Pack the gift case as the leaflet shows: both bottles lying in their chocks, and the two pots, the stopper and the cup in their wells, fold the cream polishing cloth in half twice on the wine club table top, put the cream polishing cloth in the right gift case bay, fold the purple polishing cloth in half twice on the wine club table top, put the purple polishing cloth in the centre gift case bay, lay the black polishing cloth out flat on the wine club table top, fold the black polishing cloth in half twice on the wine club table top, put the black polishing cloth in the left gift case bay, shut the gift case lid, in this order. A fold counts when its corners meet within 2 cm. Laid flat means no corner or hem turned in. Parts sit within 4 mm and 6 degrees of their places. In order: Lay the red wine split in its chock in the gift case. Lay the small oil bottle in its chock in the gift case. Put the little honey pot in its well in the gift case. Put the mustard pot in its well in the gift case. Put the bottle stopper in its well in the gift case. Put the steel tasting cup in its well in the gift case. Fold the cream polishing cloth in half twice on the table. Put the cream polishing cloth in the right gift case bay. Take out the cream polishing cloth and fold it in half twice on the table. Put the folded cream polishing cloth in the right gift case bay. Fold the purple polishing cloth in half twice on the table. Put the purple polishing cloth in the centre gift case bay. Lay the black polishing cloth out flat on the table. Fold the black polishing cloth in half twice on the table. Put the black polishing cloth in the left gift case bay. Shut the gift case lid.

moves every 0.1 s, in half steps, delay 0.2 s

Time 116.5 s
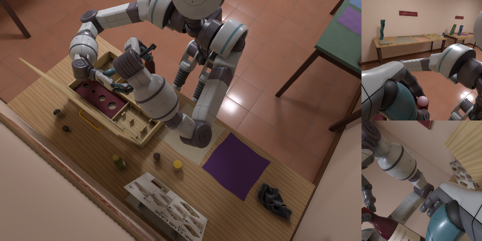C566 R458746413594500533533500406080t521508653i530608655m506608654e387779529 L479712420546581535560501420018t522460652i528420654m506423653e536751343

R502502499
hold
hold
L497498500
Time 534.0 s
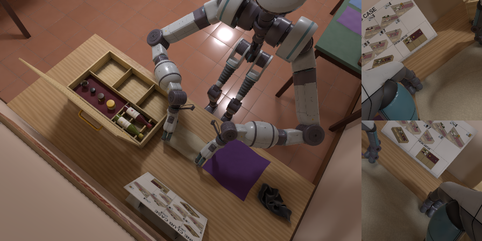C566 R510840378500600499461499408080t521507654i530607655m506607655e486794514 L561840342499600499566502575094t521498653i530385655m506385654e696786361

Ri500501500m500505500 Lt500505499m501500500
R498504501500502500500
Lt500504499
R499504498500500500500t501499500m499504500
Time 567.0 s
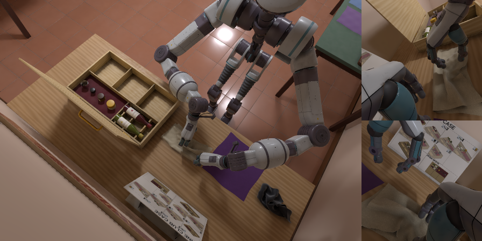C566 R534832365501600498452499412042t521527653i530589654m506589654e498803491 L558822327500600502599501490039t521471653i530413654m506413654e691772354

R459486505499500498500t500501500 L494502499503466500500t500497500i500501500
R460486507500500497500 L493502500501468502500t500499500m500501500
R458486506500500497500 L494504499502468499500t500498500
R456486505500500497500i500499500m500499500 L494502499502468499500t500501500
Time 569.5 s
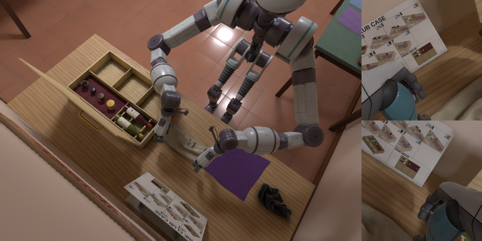C566 R500826367507600496447500415036t521530653i530586655m506587654e487794502 L552826330493600506566500575036t521470653i530414655m506414654e689779356

R525512534502496503500t500496500i500504500m500504500 L502520509498496497500t500501500
R528514534t500499500i500501500m500501500 L504518509498496497500t500501500i500499500
R528512534502496503500t500495500i500505500m500505500e497500527 L503516510498496497500m500499500
R528512534t500499500i500501500m500501500e497498527 L502516509498496497500t500502500i500499500m500499500
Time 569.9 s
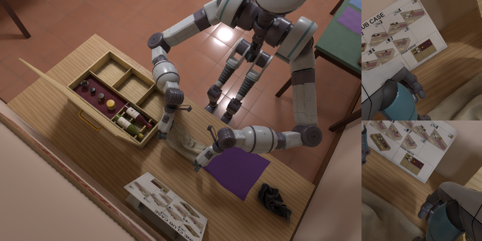C566 R505828373505600497449500414043t521526653i530590655m506590654e487795507 L552829331495600504564500577037t521471653i530413655m506413654e688781357

R524514532501496502500t500495500i500504500m500504500e498500524 L499516508498496497500i500499500
R523520528502496503500t500499500i500501500m500501500 L499518508498496497500i500499500m500499500
R518526521502494503500t500496500i500504500m500504500 L500516507495496496500i500499500m500499500
R516530515501494504500t500499500i500501500m500501500 L499514506
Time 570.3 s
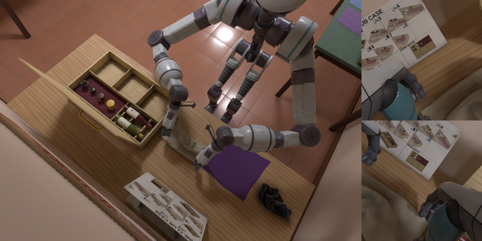C566 R510830380503600498451500413049t521523653i530593655m506593655e487796513 L553832333497600502562500578040t521472653i530412655m506412654e687782358

R514528512501494504500t500496500i500503500m500503500 L501512504498498497500
R509518508m500502500 L501510504
R502508503501498502500 L502504503499498498500
hold
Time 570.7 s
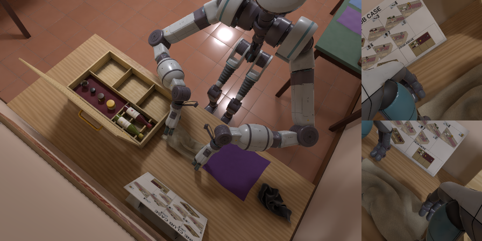C566 R513836383500600499455499411055t521520653i530595655m506595655e488798516 L553835334499600500560501580041t521473653i530411655m506411654e686784358

L500500500
hold
hold
hold
R502502499
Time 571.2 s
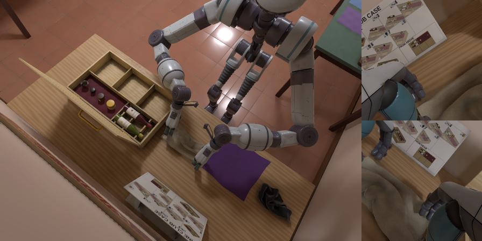C566 R513837383500600499455499411058t521519653i530596655m506597655e488798516 L553836334500600500560501580041t521473653i530411655m506411654e685784358

R502510499
R502516499
R500518500
R500514500
hold
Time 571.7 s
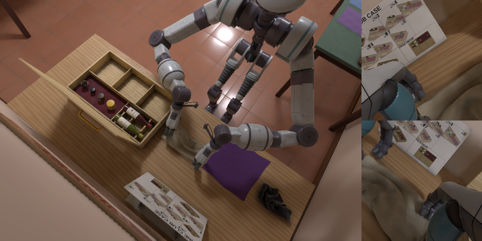C566 R514839383500600499455499411058t521519653i530597655m506597655e488799516 L553836334500600500560501580041t521473653i530411655m506411654e685784358

R500504500
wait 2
Rt501500500
Rm500501500
hold
Rt501498501i500504500m500504501
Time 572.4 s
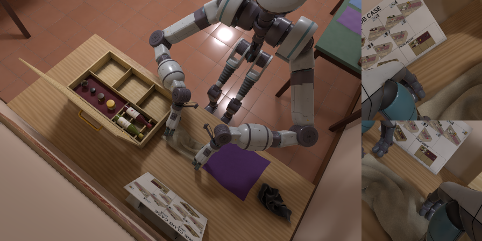C566 R514840383500600499455499411058t521519653i530596655m506597654e489799517 L553835334500600500560501580041t521473653i530411655m506411654e685784358

R498504497t501497501
R496504495t501496501i499505500m500505501
R498504494t501494500i500503500m501506500
R498504494
R498502494t501493500i500503500m501508500
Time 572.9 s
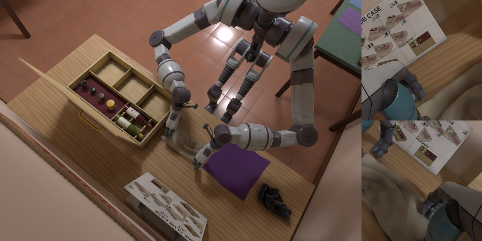C566 R513840383500600499455499411063t521516654i530601655m506599655e489799516 L553835334500600500560501580041t521473653i530411655m506411654e685784358

R498502497t501495500i500502500m500506500
R499502498t501493499i500503500m500507500
Ri500502500m499505500
Rt500495499
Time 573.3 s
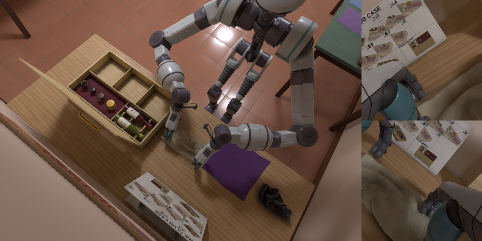C566 R513840382500600499455499411073t522512654i530604655m507606654e489799515 L553836334500600500560501580041t521473653i530411655m506411654e685784358

Rm499502500
R500504500t499502501m500500501
Rt499506501i500498500
Rt500510500i500496500m500498500
Rt500514500i500492500m500496500
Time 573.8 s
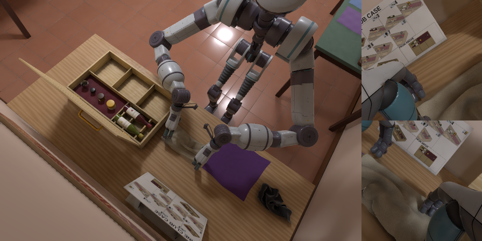C566 R513840382500600499455499411080t522507653i530605655m506609654e489800516 L553835334500600500560501580041t521473653i530411655m506411654e685784358

R499504498t501517499i500491499m500494499
Rt500511500m500494500
Rm500495500
Ri500498500m500495500
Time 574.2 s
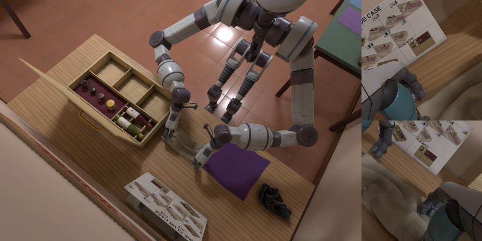C566 R513840382500600499455499411064t522518653i530598655m506606654e489799515 L553835334500600500560501580041t521473653i530411655m506411654e685784358

Rt500501500
Rm500497500
hold
R500498500
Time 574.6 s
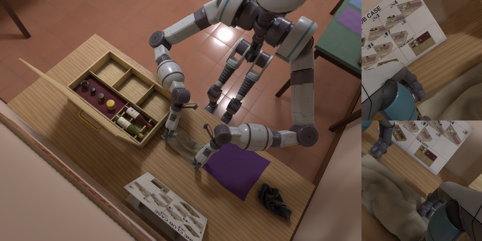C566 R513840382500600499455499411054t522523653i530594654m506600654e489799515 L553835334500600500560501580041t521473653i530411655m506411654e685784358

R500492500t499500500
R500482497
R499474498t500497500i500503501m500498501
R496470495t500495500i500505501m500500501
R492474489499504498500t500491500i500508500m500504500
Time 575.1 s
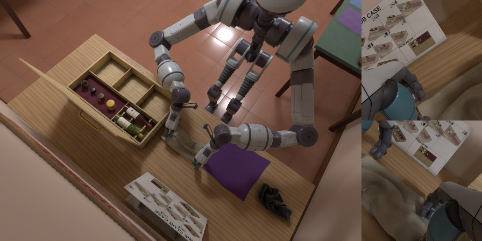C566 R513838381500600499455499411053t521523653i530594654m506598654e489799515 L553836334500600500560501580041t521473653i530411655m506411654e685784358

R487476482499506496500t500497500i500502500m500501500
R483480480499506496500t500496500i500503500m500503500
R480480480499506496500t500501500i500498500m500499500
R479482478499508496500i500499500m500499500
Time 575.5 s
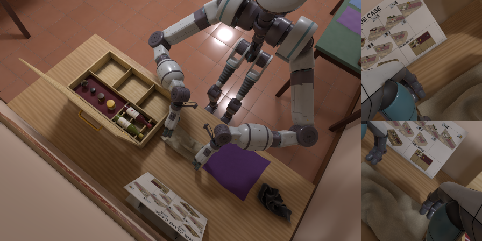C566 R511833380501600499453499412064t521516653i530600655m506600655e488798513 L553835334500600499560501580041t521473653i530411655m506411654e685784358

R478482477498508497500t500504500i500497500m500497500
R479486475498506497500m500499500
R479490475498504497500t501511499i500493499m500496499
R478494474498504497500t500501500i500498500m500498500e497492482
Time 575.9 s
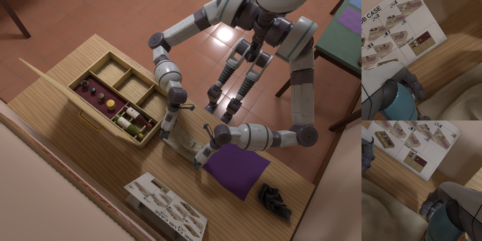C566 R507829375504600498449500414062t521517653i530599655m506599655e488797509 L553835334500600499560501580041t521473653i530411655m506411654e685784358

R477496475499506498500t500503500i500496500m500495500
R477498475499506498500t499502500i500496500m500496500
R479498475498504497500t500503500i500495500m500495500
R486498481t500504500i500496500m500495500
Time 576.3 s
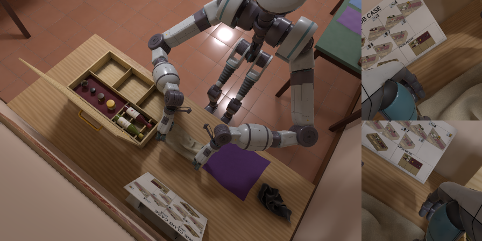C566 R503827370506600497446500416053t522522653i530595654m506596654e488796505 L553836334500600500560501580041t521473653i530411655m506411654e685785358

R489498488497502500500t501506500i500496500m500498500
R494498495498502501500t500499500i501500500
Rt499500500i500499500m500499500
Rt499499500i500501500m500499500
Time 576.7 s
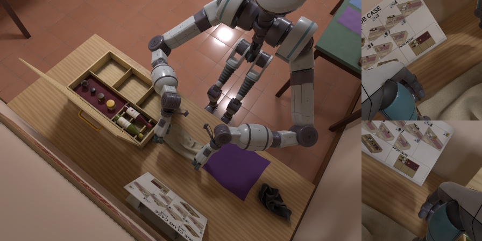C566 R500827366508600495444500417043t522527653i530589654m506590654e489795502 L553835334500600500560501580041t521473653i530411655m506411654e685785358

hold
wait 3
L500502500
L499510498
L497518500
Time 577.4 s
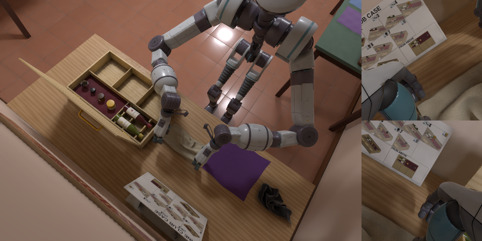C566 R499827365507600495444500417042t521527653i530589654m506589654e489795502 L553835334500600500560501580041t521473653i530411655m506411654e685785358

L496522501
L496520501
L497514500
L500508500
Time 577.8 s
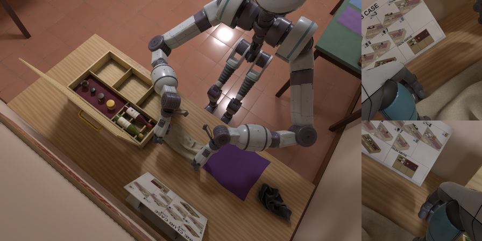C566 R499827365507600495444500417042t521527653i530589654m506589654e489796502 L552839334500600500560500580041t521473653i530411655m506411654e685786359

hold
hold
Lt501501501
hold
hold
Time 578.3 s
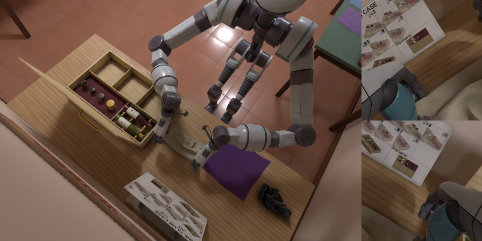C566 R499827366507600495444500417042t521527653i530589654m506589654e489795502 L552840334500600500560500580041t521472653i530411655m506411654e685787359

Lt501498500i500503500m500503500
L500504500t500495500i500505500m500505500
Lm500505500
Lt500495500i500505500m500505500
Lt501495500i500505500m500505500
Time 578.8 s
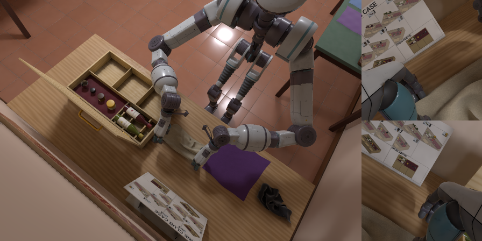C566 R499827366507600495444500417042t521527653i530589654m506589654e489796502 L552840334500600500560500580036t521471653i530415655m506415655e685787359

Lt501495500i500505500m500505500
Lt501495500i500505500m500505500
Lt500494500i500505500m500505500
Lt500494500i500505500m500505500
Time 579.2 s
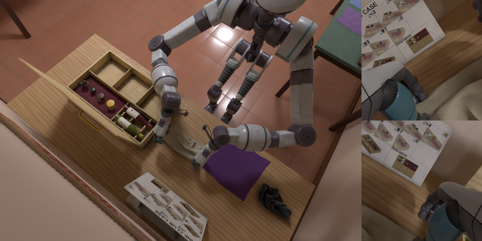C566 R499827366507600495444500417042t521527653i530589654m506589654e489795502 L552840334500600500560500580026t521467654i530420655m506420655e685787359

Lt500494500i500506500m500505500
Lt500493500i500506500m500505500
Lt500493500i500506500m500505500
Lt500492499i500507499m500505499
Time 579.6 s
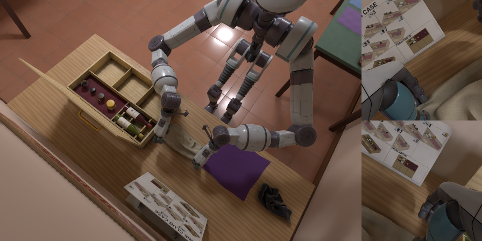C566 R499827366507600495444500417042t521527653i530589654m506589654e489795502 L552840334500600500560500580016t521462654i530426655m506426655e685787359

L500504497t500492499i500507500m500506500
Lt500492499i500507500
Lt500498499i500506499m500505499
L500504500i500506498m500506499
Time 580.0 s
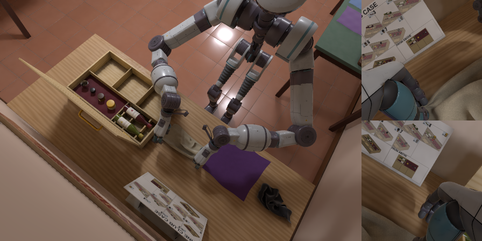C566 R499827366507600495444500417042t521527653i530589654m506589654e489796502 L552840334500600500560500580003t521456654i530433655m506432655e685787359

Lm500506499
Lt500498500m500502500
Lt501493499i500504499m500500499
Lt501488497i500507498m500501498
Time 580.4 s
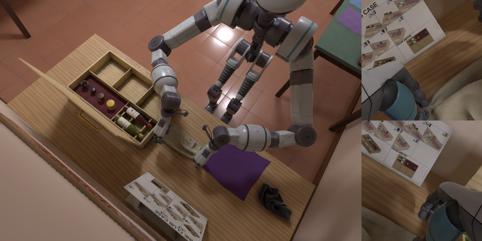C566 R499827365507600495444500417042t521527653i530589654m506589654e489795502 L552840334500600500560501580000t521457653i530436655m506437655e685787359

L500506500t502485496i500510497m500503498
hold
Lm501504498
Lt501485495i499509496
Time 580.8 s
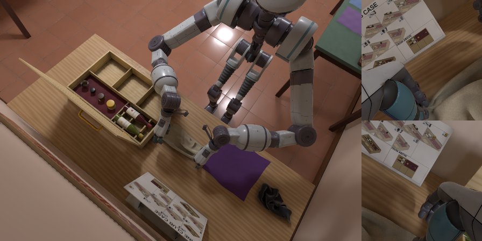C566 R499827366507600495444500417042t521527653i530589654m506589654e489795502 L552840334500600500560501580000t521455654i531437655m506436654e685787359

R500504500 Lm501504498
R502510503501502502500
R506518505504506505500
R509524506505510506500
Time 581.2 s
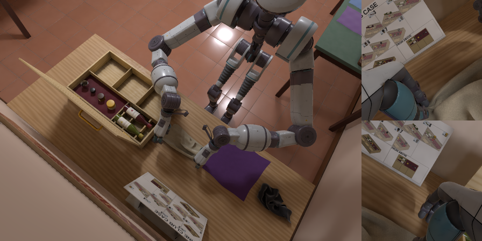C566 R499827366507600495444500417042t521527653i530589654m506589654e489796502 L552840334500600500560501580000t521454654i531437655m506436654e685787359

R512526506505510506500
R512528506503510508500
R510528507503508508500
R508522504504506505500
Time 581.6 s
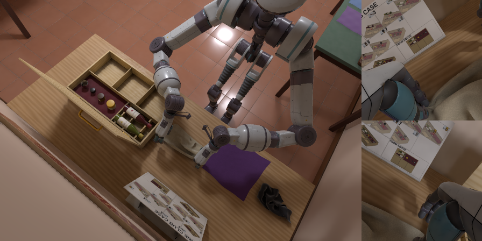C566 R501832367503600497439500421042t521527653i530589654m506589654e490798501 L552840334500600500560501580000t521454654i531436655m506436654e685787359

R504512502502504503500
R501506502
hold
hold
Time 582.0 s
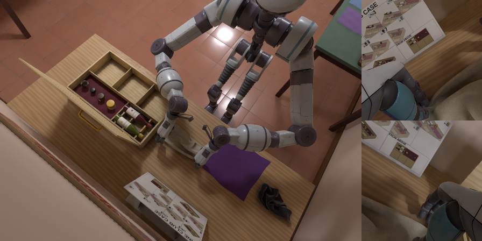C566 R502835368499600499435499424042t521527653i530589654m506589654e492800501 L552840334500600500560501580000t521454654i531436655m506436654e685787359

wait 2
R499504498
R499512498
R502520499
R502522499
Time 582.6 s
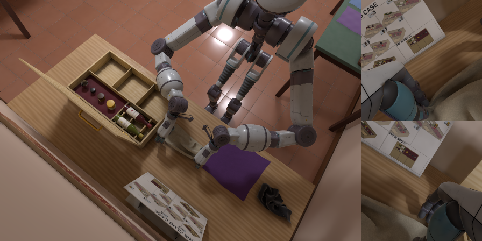C566 R502836368499600499435499424042t521527653i530589654m506589654e492800501 L552840334500600500560501580000t521454654i531436655m506436654e685787359

R499518498
R497512500
R498508501
R500508500
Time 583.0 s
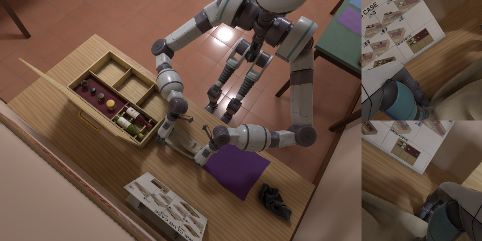C566 R502840368499600499435499424042t521527653i530589654m506589654e493802501 L552840334500600500560501580000t521454654i531436655m506436654e685787359

hold
R499506498
hold
Rt501499501
Rt501502500i500498500m500498500
Rt501504500i500496500m500495500
Rt501505500i500496500
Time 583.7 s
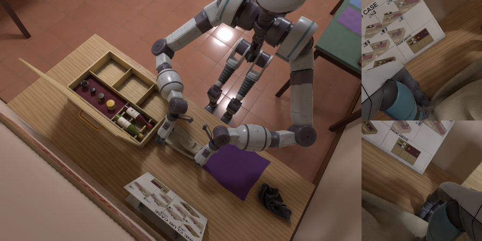C566 R503840368500600499435499424042t521527653i530589654m506589654e493802501 L552840334500600500560501580000t521454653i531436655m506436654e685787359

Ri500496500m500495500
R497504500t500505500i500496500m500495500
Rt500505500i500496500m500495500
Rt500505500i500496500m500495500
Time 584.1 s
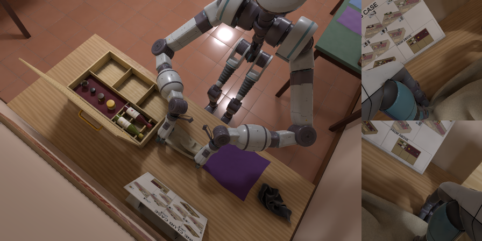C566 R503840368500600499436499424035t521529653i530584654m506584654e493802501 L552840334500600499560501580000t521454653i531436655m506436654e685787359

R499506498t500506500i500496500m500495500
Rt500506500i500496500m500495500
Rt500507499i500496500m500495500
R497506500t501508499i500495500m500495500
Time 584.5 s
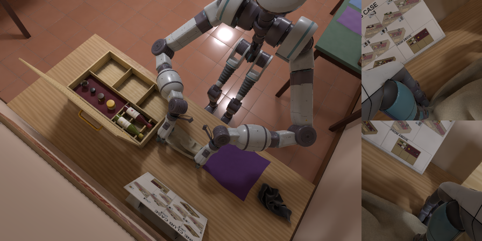C566 R503840368500600499436499424026t521532654i530579654m506577654e493802501 L552840334500600500560501580000t521454653i531436655m506436654e685787359

Ri500495500m500495500
Rt500506500i500495500m500495500
Rt500505500i500495500m500495500
Rt500506500i500495500m500495500
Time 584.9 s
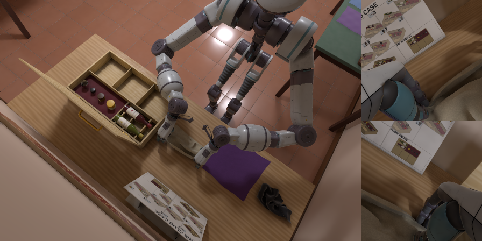C566 R503840368500600499436499424015t521538653i530574655m506572655e493802501 L552840334500600500560501580000t521454654i531436655m506436654e685787359

Rt500507500i500495500m500495500
Rt500508500i500494500m500495500
Rt500509499i500494500m500494500
Rt500510499i500493500
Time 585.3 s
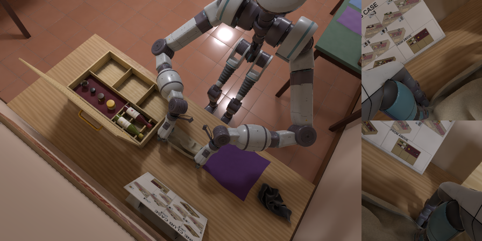C566 R503840368500600499436499424006t521541654i530569655m506566655e493802501 L552840334500600499560501580000t521454653i531436655m506436654e685787359

R497506500t500510499i500493499
Rt500507498i500496499m500498499
R499506498t501513496i500492497m500495498
Rt501517494i499488496m500494497
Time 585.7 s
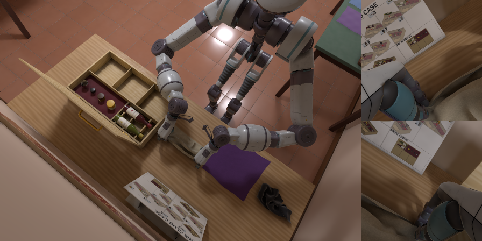C566 R503839368500600499436499424000t521545655i530565656m506563656e493802501 L552840334500600500560501580000t521454654i531436655m506436654e685787359

Rt502519494i499488496m500494497
hold
hold
hold
R500496503 L500496500
